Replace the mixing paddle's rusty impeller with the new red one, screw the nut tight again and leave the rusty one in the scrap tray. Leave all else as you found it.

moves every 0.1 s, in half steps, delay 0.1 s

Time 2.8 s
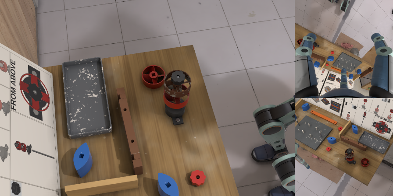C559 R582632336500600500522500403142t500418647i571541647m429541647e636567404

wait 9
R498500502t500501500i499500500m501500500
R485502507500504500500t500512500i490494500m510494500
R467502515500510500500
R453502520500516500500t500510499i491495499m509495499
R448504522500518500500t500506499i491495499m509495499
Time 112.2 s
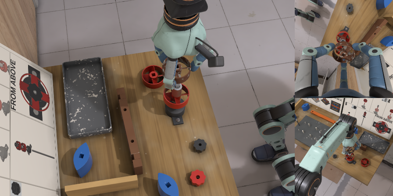C559 R512665364500600500402500481051t500466646i528516646m469518646e593585388

R461488511
R451492514
R441496515
R433500515
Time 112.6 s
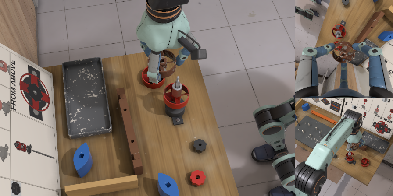C559 R503662366501600500402501481051t500466646i528516646m469518646e587591387

R429502516i481490492m521486491
R429506516
R429512514
R437514513
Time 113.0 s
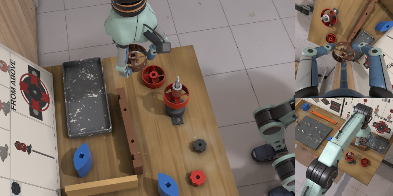C559 R488663370501600500402501481051t500466646i528516646m469517646e573606387

R461514509
R486510505
hold
hold
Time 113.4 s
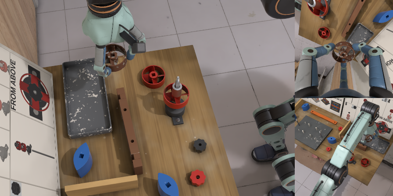C559 R479665372500600500402500481051t500466646i528516646m469517646e561629387

hold
hold
hold
B503500500
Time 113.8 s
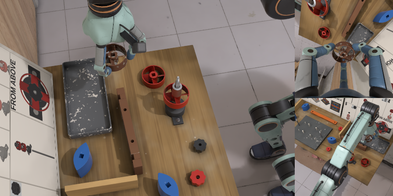C559 R480665372500600500402500481051t500466646i528516646m469517646e561630387

B514500500
B529500500
B542500500
B546500500
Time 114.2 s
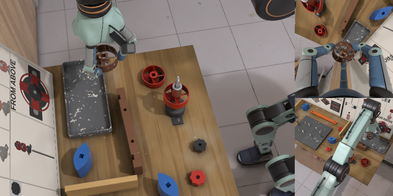C559 R472665370500600500402500481051t500466646i528516646m469517646e555629385

B541500500
Rt499516495i482489493m522488491 B527500500
hold
hold
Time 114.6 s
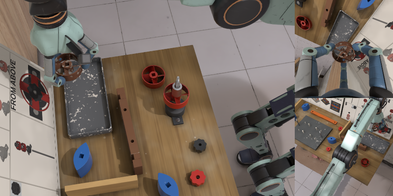C559 R456666366501600500402501481051t500466646i528516646m469517646e538630382

hold
hold
hold
hold
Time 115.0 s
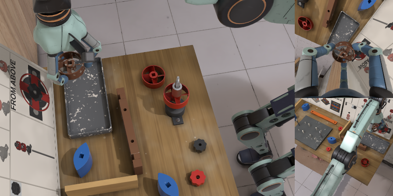C559 R457665367500600500402500481051t500466646i528516646m470518646e539629382

hold
R500504504e508474503
R499512510
R501516518
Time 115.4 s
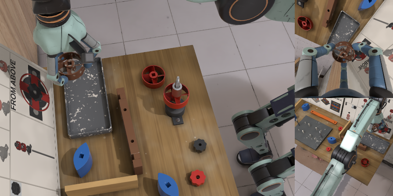C559 R457666367500600500402500481051t500466646i528516646m470518646e539628382

R502522520
R500528520
R500534520
R499540518
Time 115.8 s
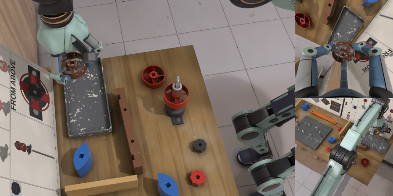C559 R457672371501600500402501481051t500466646i528516646m470518646e542619384

R499544516
R499548516t499516495i482490493m521486491
R499548514
R499548508
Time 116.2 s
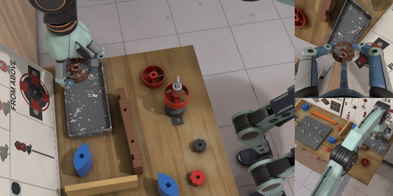C559 R457682375501600500402500481051t500466646i528516646m470517646e543617386

R498548504
R498546502
R500542502
R500532502
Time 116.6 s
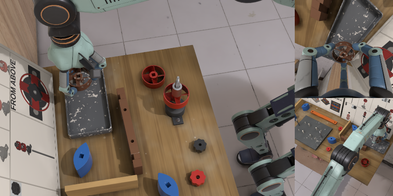C559 R457692376500600500402500481051t500466646i528516646m469517646e542618386

R500524502
R500512502
hold
hold
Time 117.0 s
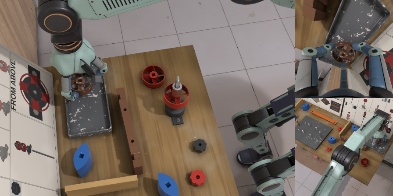C559 R457697376500600500402500481051t500466646i528516646m469517646e542620387

R500500500
R498504498
R498508498
R498510500
R500512500
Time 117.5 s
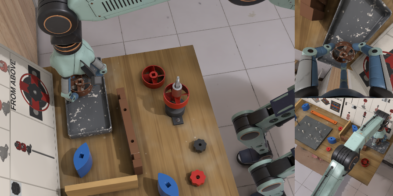C559 R457698376500600500402500481051t500466646i528516646m469517646e542620386

R500512500
R500510500
R500508500t499516495i483491494m522486491
R500508500
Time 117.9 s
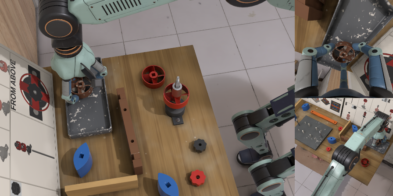C559 R457700376500600500402500481051t500466646i528516646m469517646e541621386

R500508500
R500506500
R500504500
R500504500
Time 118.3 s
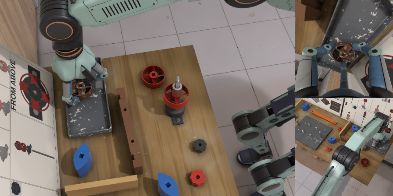C559 R457702376500600500402500481051t500466646i528516646m470517646e541622386

R500504500
R500504500
R500504500
R500504500t499516495m521487492
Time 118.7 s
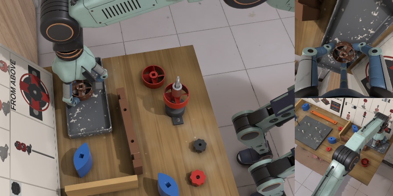C559 R457703376500600500402500481051t500466646i528516646m470517646e541622386

R500500500
hold
Rt499516495m522486491
Rt499516495m521487492
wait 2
Rt499514496i486492495m518488493
R502500500t500506499i494497499m508495498
Rt500499500i501500500m499500500
Rt500497500i502501500m498501500
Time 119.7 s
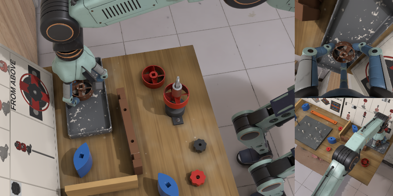C559 R457703376500600500402500481052t500466646i529516646m469517646e541622386

Rt500497500i503502500m497502500
Rm498501500
hold
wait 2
R500496500
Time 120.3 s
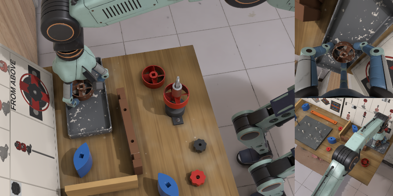C559 R457703376500600500402500481059t500462646i532518647m466519646e541622386

R500490500
R500480500t500499500i502501500
R500474502
R500474502500488500500t500499500i502501500
